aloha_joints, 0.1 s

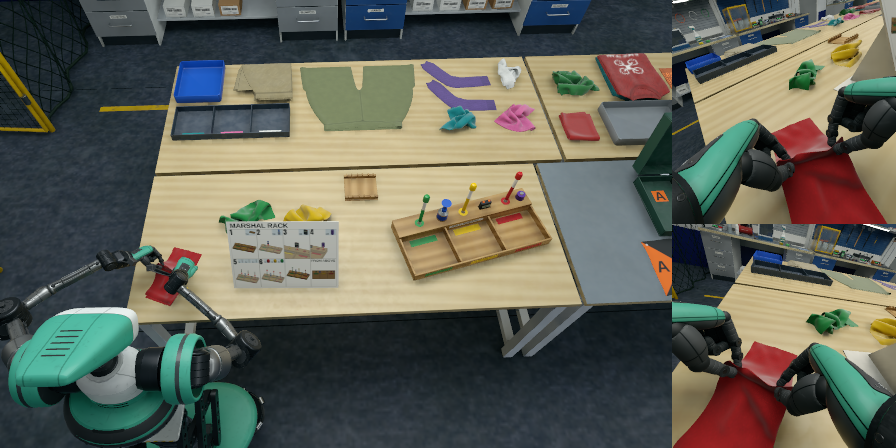R joints 30 23 -43 114 7 -79 78, 508 -24 67, 14 40 -91, 94 -34 0, 0, tips 15 39 123, 17 52 124, 7 45 63, -11 43 56, -22 42 51. L joints 72 47 -83 97 72 -37 39, 539 58 66, -14 -40 -90, -94 35 -1, 0, tips 17 -39 124, 16 -54 125, 7 -45 62, -11 -43 55, -22 -42 50. Torso joints 259. Base. Camera -330 -622 1725, 53 -1 -84, -2 -100 0
[1.263, 0.822, -1.447, 1.691, 1.255, -0.653, 0.675, 0.00, 0.017, -0.039, 0.124, 0.016, -0.054, 0.125, 0.007, -0.045, 0.062, -0.011, -0.043, 0.055, -0.022, -0.042, 0.050, 0.527, 0.398, -0.755, 1.981, 0.116, -1.386, 1.361, 0.00, 0.015, 0.039, 0.123, 0.017, 0.052, 0.124, 0.007, 0.045, 0.063, -0.011, 0.043, 0.056, -0.022, 0.042, 0.051, 0.259, 0.000, 0.000, 0.000]

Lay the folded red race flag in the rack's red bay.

[1.292, 0.840, -1.425, 1.724, 1.281, -0.699, 0.679, 0.00, 0.017, -0.054, 0.118, 0.019, -0.040, 0.119, 0.007, -0.045, 0.062, -0.011, -0.043, 0.055, -0.022, -0.042, 0.051, 0.560, 0.386, -0.735, 2.010, 0.143, -1.450, 1.343, 0.00, 0.019, 0.068, 0.109, 0.023, 0.025, 0.109, 0.007, 0.045, 0.063, -0.011, 0.043, 0.056, -0.021, 0.041, 0.051, 0.259, 0.000, 0.000, 0.000]
